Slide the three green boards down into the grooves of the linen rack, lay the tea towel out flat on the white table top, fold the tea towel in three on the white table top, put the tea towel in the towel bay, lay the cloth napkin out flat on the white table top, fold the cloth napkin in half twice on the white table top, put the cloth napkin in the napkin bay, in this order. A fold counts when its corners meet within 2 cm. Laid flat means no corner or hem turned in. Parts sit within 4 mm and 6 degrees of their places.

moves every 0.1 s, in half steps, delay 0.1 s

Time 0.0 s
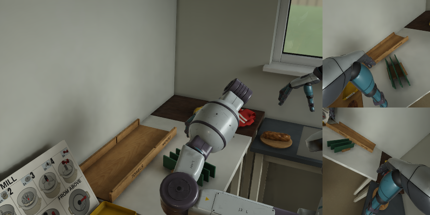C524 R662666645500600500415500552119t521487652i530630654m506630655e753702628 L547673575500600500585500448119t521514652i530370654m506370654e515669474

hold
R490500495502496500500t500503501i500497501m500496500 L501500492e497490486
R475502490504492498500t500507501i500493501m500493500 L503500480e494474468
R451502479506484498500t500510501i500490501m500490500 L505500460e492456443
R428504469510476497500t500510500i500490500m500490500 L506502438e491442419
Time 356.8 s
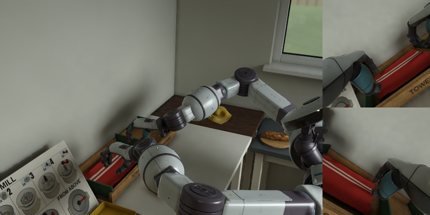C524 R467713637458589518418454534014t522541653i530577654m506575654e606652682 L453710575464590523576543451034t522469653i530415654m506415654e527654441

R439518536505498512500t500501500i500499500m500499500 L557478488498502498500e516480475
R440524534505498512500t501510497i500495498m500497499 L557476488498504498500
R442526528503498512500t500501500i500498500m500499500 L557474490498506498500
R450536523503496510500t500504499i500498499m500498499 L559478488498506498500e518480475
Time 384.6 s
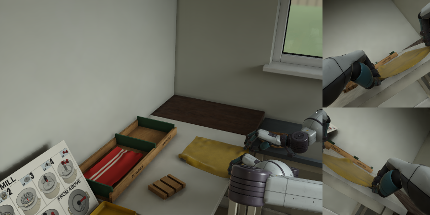C524 R613731656435571528435429528000t522545654i530563655m505561655e762679689 L585731601441571539559571461000t521455655i529437655m506437656e570666485

R473444514498500498500 L473444512498500496500e506456476
R467436518498500496500 L467436516498500496500
R463428520498500496500 L463430518498500496500e512450475
R460434521498500496500 L461434517
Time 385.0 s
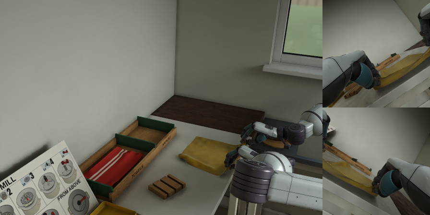C524 R608721659436572527434431529000t522545654i530563655m505561655e760675689 L580721604442572538560570460000t521455655i529437655m506437656e571659481

R458434521 L459434519498500498500e510458477
R454436523498500498500e472462502 L456436521498500498500
R454438523498500496500 L454438523498500496500
R454442523 L452442523498500496500
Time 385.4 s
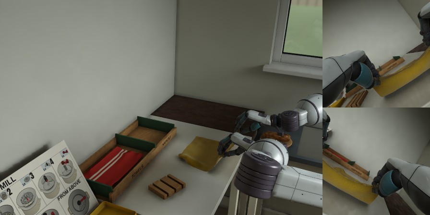C524 R599707663438574526432433529000t522545654i530563655m505561654e755667689 L572708607443574537562568459000t521455655i529437655m506437656e573650477

R452438523500500498500 L450442523498502496500e511472485
R450440525498502496500 L450440523
R450440525 L452440525498500498500
R450440525498500498500 L450440525498500498500
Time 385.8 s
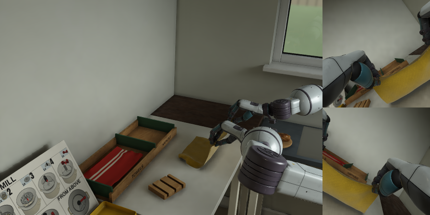C524 R588694668441577526430436530000t522545654i530563655m505561654e746658689 L561695612446576536563565458000t521455655i529437655m506437656e575643474

R450444525498500498500 L450444525498500496500e498506496
R450444525498500496500 L448444525
R448444525 L446448524498500496500
R448440527500500498500 L448442525
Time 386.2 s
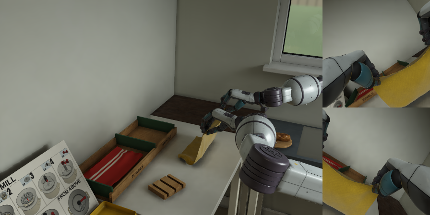C524 R580684673443578524428438531000t522545654i530563655m505561654e740652687 L552685617447578534565563457000t521455655i529437655m506437656e575644474

R448444527500500498500 L450442525500502498500e507480511
R448444525498500498500 L448444527500500498500
R446446524498500498500 L446444526498500498500
R446446526500500498500 L446448526e497506522
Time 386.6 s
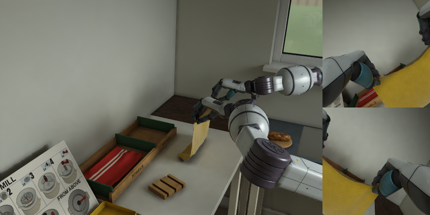C524 R568671678445580523427440532000t522545654i530563655m505561654e729641683 L540672622449580533567561456000t521455655i529437655m506437656e577639478

R444446526500500498500 L444446526500500498500
R444448526500500498500 L444450524500500498500
R446452526498502498500e449472479 L444450524500500498500
R454454525500502498500 L452454523
